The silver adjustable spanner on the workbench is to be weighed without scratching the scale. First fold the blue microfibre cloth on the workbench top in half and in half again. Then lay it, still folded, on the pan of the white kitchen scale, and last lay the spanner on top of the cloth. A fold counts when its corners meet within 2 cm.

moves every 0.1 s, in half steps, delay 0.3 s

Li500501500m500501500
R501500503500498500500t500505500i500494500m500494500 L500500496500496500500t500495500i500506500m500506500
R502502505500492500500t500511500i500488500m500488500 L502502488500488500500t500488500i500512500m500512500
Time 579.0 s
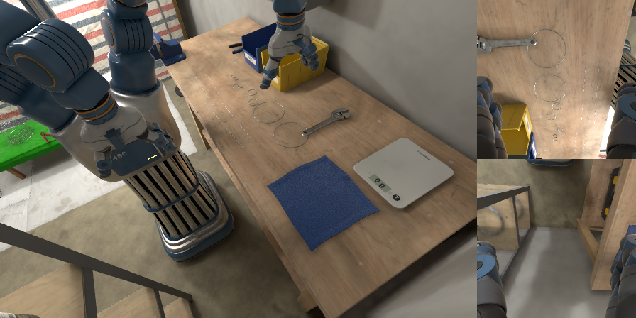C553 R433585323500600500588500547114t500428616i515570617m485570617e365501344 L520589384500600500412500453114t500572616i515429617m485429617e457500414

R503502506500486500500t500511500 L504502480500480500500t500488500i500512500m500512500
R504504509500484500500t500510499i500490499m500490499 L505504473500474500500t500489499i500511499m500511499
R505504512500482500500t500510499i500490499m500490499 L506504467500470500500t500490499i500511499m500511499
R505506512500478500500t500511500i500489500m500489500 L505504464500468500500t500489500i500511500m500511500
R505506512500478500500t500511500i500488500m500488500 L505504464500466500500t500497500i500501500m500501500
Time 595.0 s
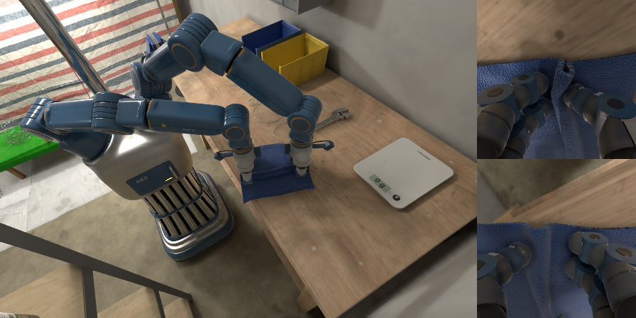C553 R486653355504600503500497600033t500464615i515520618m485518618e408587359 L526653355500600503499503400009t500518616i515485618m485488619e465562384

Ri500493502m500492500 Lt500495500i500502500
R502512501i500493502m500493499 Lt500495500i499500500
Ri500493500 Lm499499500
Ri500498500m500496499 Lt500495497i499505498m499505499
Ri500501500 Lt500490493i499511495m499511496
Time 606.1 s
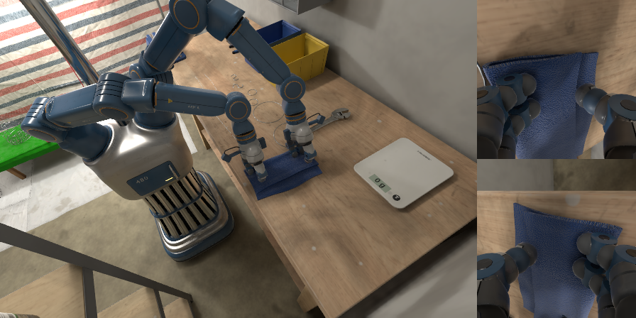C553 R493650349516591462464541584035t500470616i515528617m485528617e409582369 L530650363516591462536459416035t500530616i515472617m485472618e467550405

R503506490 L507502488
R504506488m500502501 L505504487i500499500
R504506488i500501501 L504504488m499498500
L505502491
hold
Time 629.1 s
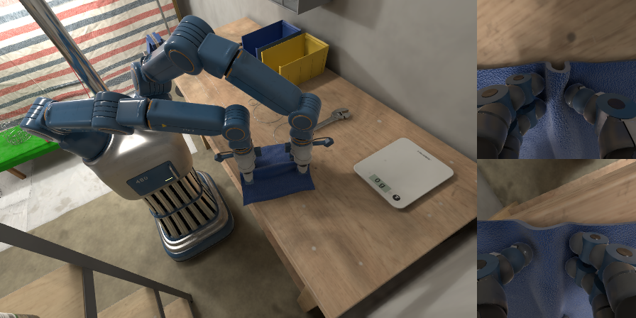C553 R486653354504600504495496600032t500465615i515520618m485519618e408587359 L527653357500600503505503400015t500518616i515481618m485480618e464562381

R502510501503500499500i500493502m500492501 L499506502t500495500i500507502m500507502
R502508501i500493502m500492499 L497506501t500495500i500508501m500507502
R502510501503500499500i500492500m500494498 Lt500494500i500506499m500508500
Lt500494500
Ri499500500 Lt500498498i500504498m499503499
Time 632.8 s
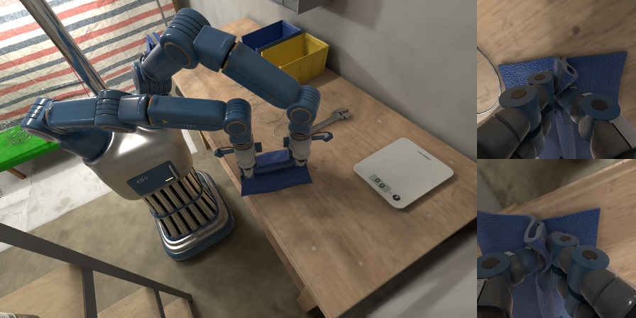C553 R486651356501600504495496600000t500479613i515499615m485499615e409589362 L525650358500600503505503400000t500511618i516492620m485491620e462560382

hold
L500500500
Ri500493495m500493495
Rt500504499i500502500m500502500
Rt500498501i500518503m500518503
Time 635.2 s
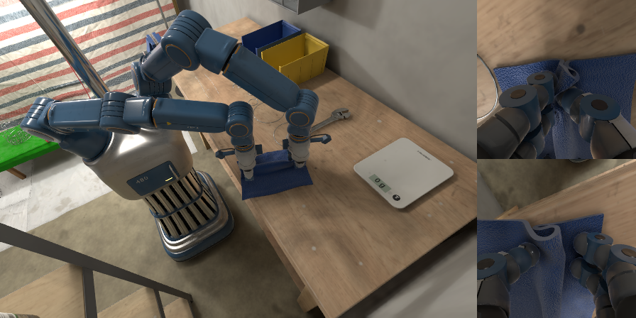C553 R486653356500600503495497600030t500472616i515525617m485525617e410590363 L525652359500600503505503400000t500511618i516492620m485491620e462560382

Rt500499501 L500488500
L500482500
L500482500
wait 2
Rt500499500
hold
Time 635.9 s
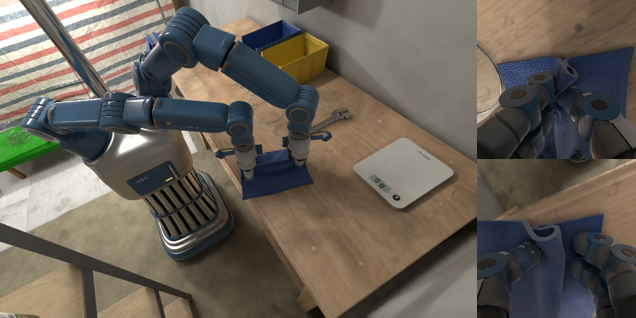C553 R486653356500600503495497600030t500473616i515525617m485525618e410590363 L525648359500600503505503400000t500511618i516492620m485491620e461558383

Rt500497500i500503500m500503500 L500498500
R500504504t500490500i500508500m500508500
R499504506t500482500i500514500m500514500
R499504506t500475499i500518500m500522499
R499506506t500470497i500520500m500528498
R499506506t500468495i500520500m500531496
R499504506t500473494i500516500m500527495
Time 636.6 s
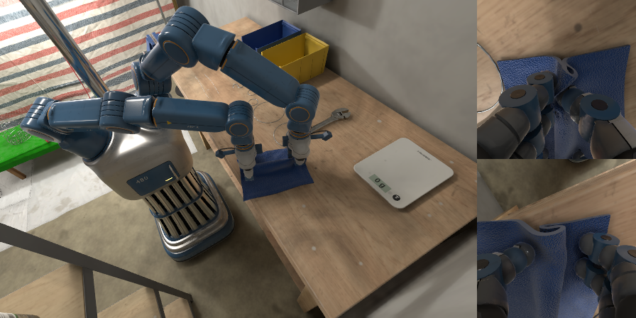C553 R486653357500600503495497600052t500461616i515535617m485536618e410590363 L525648359500600503505503400000t500511618i516492620m485491620e461558383

R499502506t500481495i500513499m500520495
R500502509t500490497i500510499m500500501
R500504509t500506504i500503500m500493503
R500504509t500517506i500494500m500487504
R498504508t500523506i500488501m500485503
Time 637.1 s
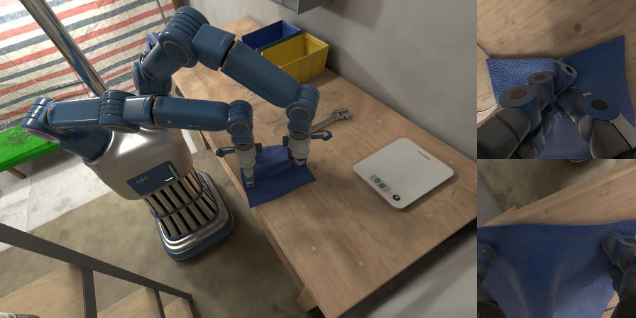C553 R486654359500600503495497600112t500427610i515556617m485567614e410589363 L525648359500600503505503400000t500511618i516492620m485491620e461558383

R498506508t500525504i500484500m500483502
R500508509t500520502
R499510511m500491500
R499510511t500509500
R499508511t500507499i500497499m500496499
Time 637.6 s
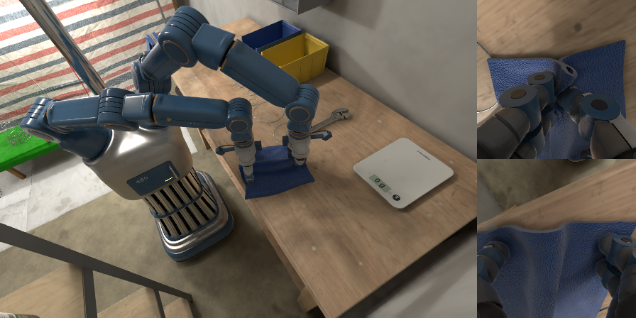C553 R486653360500600502495498600078t500447616i515545618m485549618e410588364 L525648359500600503505503400000t500511618i516492620m485491620e461558383

R497508510i500498500
R497506510
R499506511i500498500m500498500
R499506511
hold
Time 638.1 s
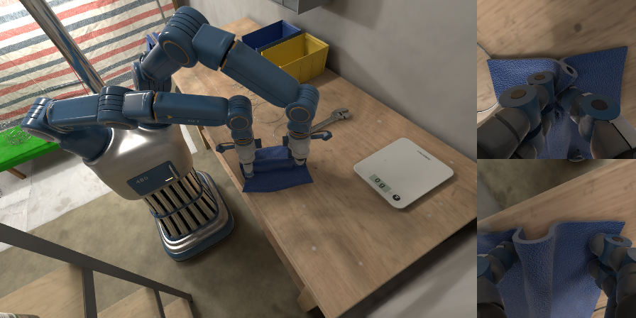C553 R486653362500600502495498600066t500454616i515540617m485544617e410587364 L525648359500600503505503400000t500511618i516492620m485491620e461558383

R499506506
hold
Rt500502500
hold
hold
R499504502507500499500i500501500
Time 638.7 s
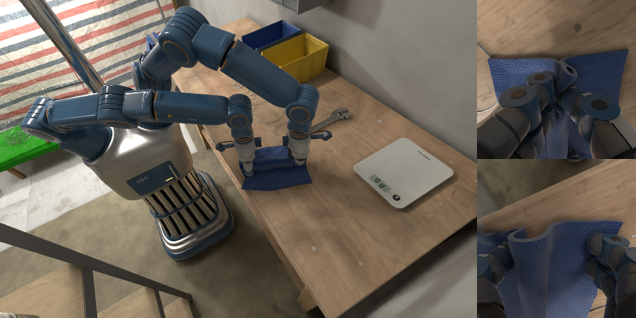C553 R486653363500600502495498600064t500454615i515539617m485542617e410587365 L525648359500600503505503400000t500511618i516492620m485491620e461558383

R499502502514500496500i500502500
R497502501517500493500i500503500
R497502501517500493500i500503500
R499506497514500494500t500502501
R502508492
R505508487505500498500t500502501
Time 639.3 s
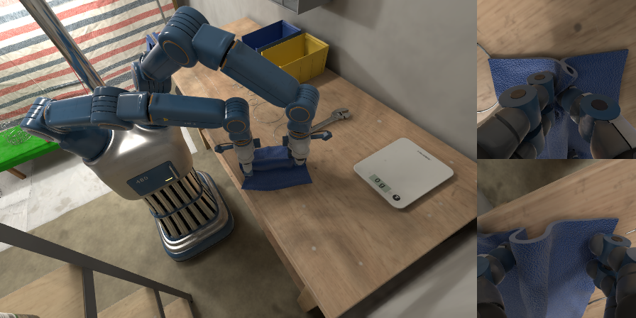C553 R486652363504599511495489599064t500454615i515541617m485542617e407584360 L525648359500600503505503400000t500511618i516492620m485491620e461558383

R508508480504500497500
R507506474
R506506471504498497500t500497501
R507506474502498496500t500495501
R505506478502500496500
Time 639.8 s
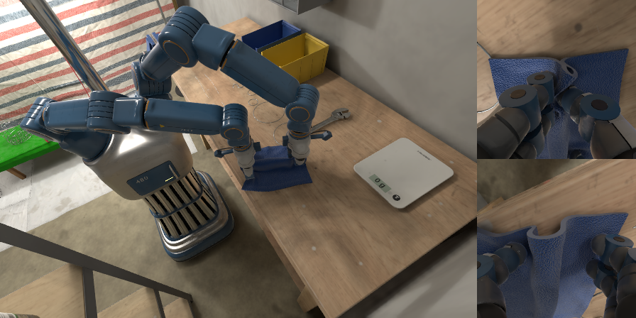C553 R487652359507599514495487599059t500460615i515542617m485542617e407586357 L525648359500600503505503400000t500511618i516492620m485491620e461558383

R504506484t500494501
Rt500493501
hold
Rt500493500
R499508497
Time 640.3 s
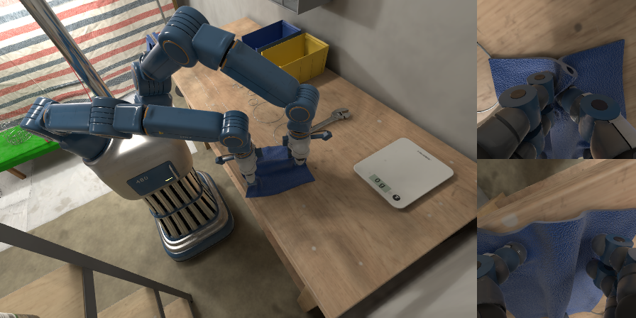C553 R488652354510598514494486599061t500458616i515542617m485542617e407588356 L525648359500600503505503400000t500511618i516492620m485491620e461558383

R499500497t500504500i500495500m500495500
R498484499
R496474500496498503500t500505500
R494474499491496504500t500505500i500496501m500495500
R494482499488496505500t500505500i500496501m500495500
R494488499488498505500t500505500i500496500m500495500
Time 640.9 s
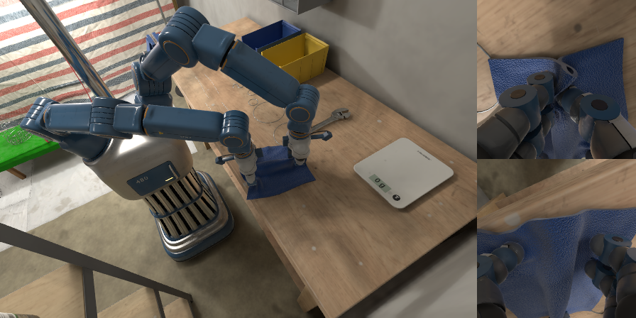C553 R488650354509599514494486599057t500459616i515539617m485539617e407587357 L525648358500600503505503400000t500511618i516492620m485491620e461558383

R494494499489498503500t500504499m500497499
R498498499495498502500t500502500m500498500
R500498500t500504499i500497500m500497500
Rt500508498i500494499m500494499
Rt500500501i500499500m500500501
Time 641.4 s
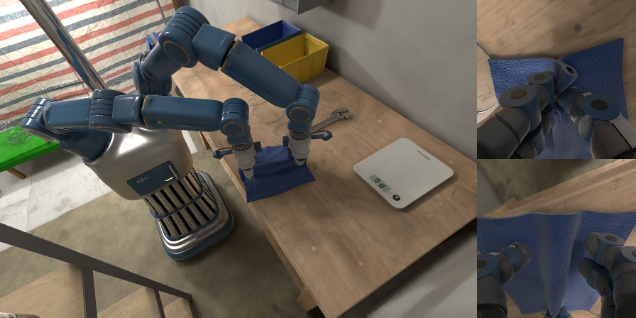C553 R487646353505600505491496600046t500465616i515534617m485534617e408585360 L525648359500600503505503400000t500511618i516492620m485491620e461558383

Rt500498500m500501500
R498502499t500494501i500504501m500504501
R498512495498496499500i500504500m500504500
R498520490498494499500
R498524495t500498500i500502500
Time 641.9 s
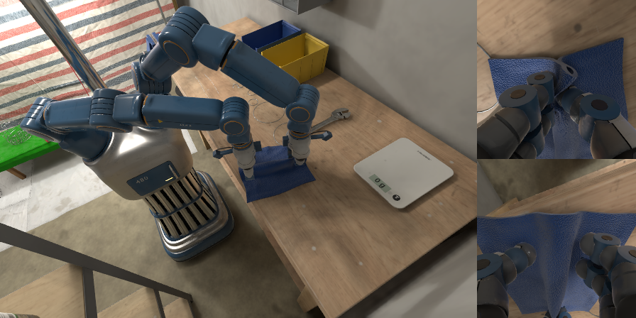C553 R487646353505600505491496600042t500467616i515532617m485532617e408585360 L525648359500600503505503400000t500511618i516492620m485491620e461558383

R501524498
R500514500
hold
R499500502
hold
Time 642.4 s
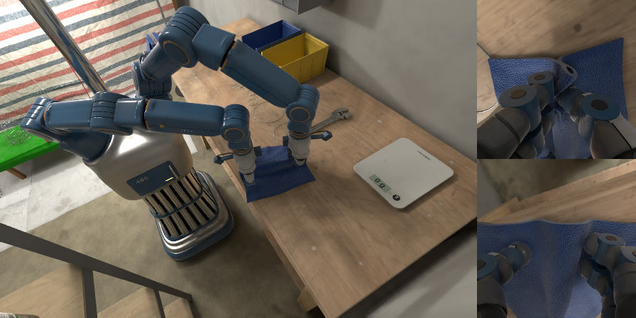C553 R487652352505600504488496599049t500463616i515535617m485535617e408587359 L525648359500600503505503400000t500511618i516492620m485491620e461558383

hold
hold
R500502500
R500508500
R499514502
R499516502
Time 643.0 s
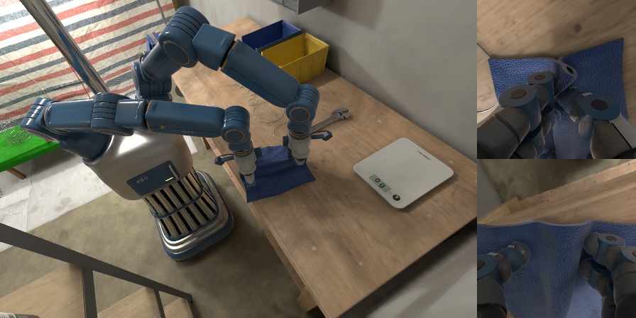C553 R487652352505600504488496599050t500463616i515535617m485535617e408587359 L525648359500600503505503400000t500511618i516492620m485491620e461558383

R499516502
R499514502
R499512502
Rt500499501
hold
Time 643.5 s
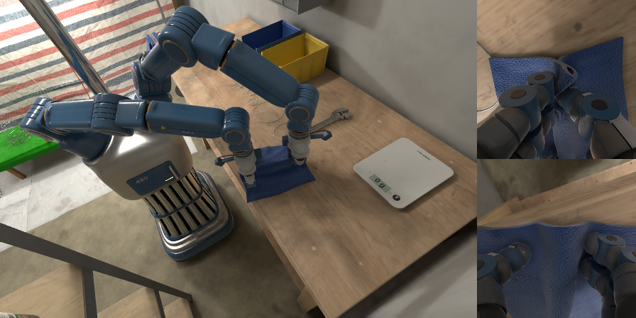C553 R487653352505600503489498599049t500463615i515535617m485535617e408588359 L525648359500600503505503400000t500511618i516492620m485491620e461558383

hold
Rt500504501i500495500m500495500
R499510502
Rt500504500
R499510502504500500500t500501500i500495500m500495500
R498510504i500495500m500495500
Rt500499500m500495500
R498508504504498500500i500495500m500495500
